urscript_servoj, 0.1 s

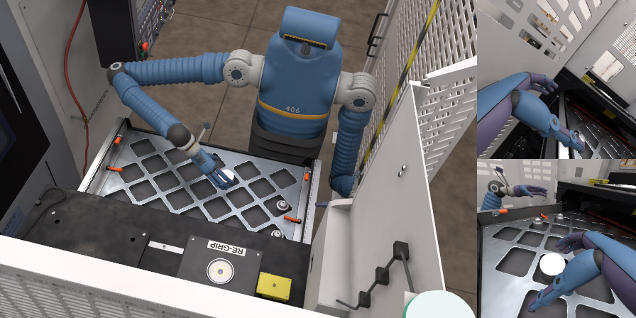R joints 16 77 -18 141 -78 49 -157, 392 -217 51, -34 52 -79, 81 59 4, 116, tips 15 -27 139, 23 111 142, 6 111 142, -11 112 137. L joints 2 5 11 144 39 -62 68, 554 192 117, 50 -86 -10, -86 -50 -5, 116, tips 15 27 139, 23 -111 142, 6 -111 142, -11 -111 137. Torso joints 447. Camera 1445 -19 1460, -62 -8 -78, -22 97 7
servoj([0.2793, 1.3520, -0.3208, 2.4547, -1.3548, 0.8570, -2.7376]) # right
rq_move(0) # right
set_thumb([0.015, -0.027, 0.139]) # right
set_index([0.023, 0.111, 0.142]) # right
set_middle([0.006, 0.111, 0.142]) # right
set_ring([-0.011, 0.112, 0.137]) # right
servoj([0.0353, 0.0868, 0.1912, 2.5057, 0.6791, -1.0898, 1.1811]) # left
rq_move(0) # left
set_thumb([0.015, 0.027, 0.139]) # left
set_index([0.023, -0.111, 0.142]) # left
set_middle([0.006, -0.111, 0.142]) # left
set_ring([-0.011, -0.111, 0.137]) # left
set_torso([0.447])

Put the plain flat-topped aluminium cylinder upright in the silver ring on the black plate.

servoj([0.2551, 1.3604, -0.3249, 2.4632, -1.3697, 0.8347, -2.7427]) # right
set_ring([-0.011, 0.111, 0.137]) # right
